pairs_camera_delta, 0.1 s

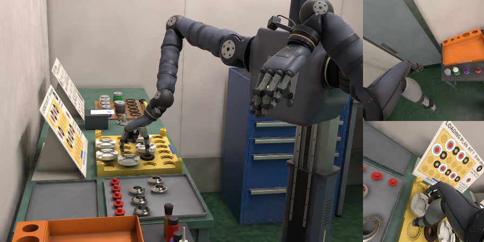R -176 105 1768, -4 96 28, -100 -5 3, 53, tips 15 0 125, 15 92 126, 6 43 75, -10 40 66, -22 39 59. L 200 -33 1033, -3 96 28, 76 -16 63, 96, tips 15 12 123, 21 -106 124, 4 -106 125, -13 -107 122, -28 -104 102. Base. Camera 1524, 3 -96 -28

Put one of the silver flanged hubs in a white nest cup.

R: position x=+27 y=+15 z=-24 rotation rx=-0.3 ry=+7.0 rz=+2.0 grip=-8 thumb thumb_x=+0 thumb_y=+6 thumb_z=+0 index index_x=+0 index_y=-4 index_z=+0 middle middle_x=+0 middle_y=+0 middle_z=+0 ring ring_x=+0 ring_y=+0 ring_z=+0 little little_x=+1 little_y=+0 little_z=-1 | L: position x=+0 y=+0 z=+0 | base forward=+0 left=+0 turn_left=+0.0
